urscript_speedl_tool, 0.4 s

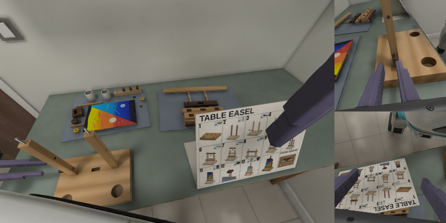R 200 141 73, 0 100 0, -99 0 17, 128. L -433 483 152, 90 40 19, 20 3 -98, 24. Base. Head 10 50. Camera 1364, 0 77 64, 100 0 0

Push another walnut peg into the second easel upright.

speedl(in_tool([0.000, 0.000, 0.000, 0.00, 0.00, 0.00]), a=5) # right
rq_move(0) # right
speedl(in_tool([0.069, -0.209, 0.007, 0.33, -1.11, 0.42]), a=5) # left
rq_move(198) # left
set_base([0.000, 0.000, 0.000])
set_head([0.00, 0.00])
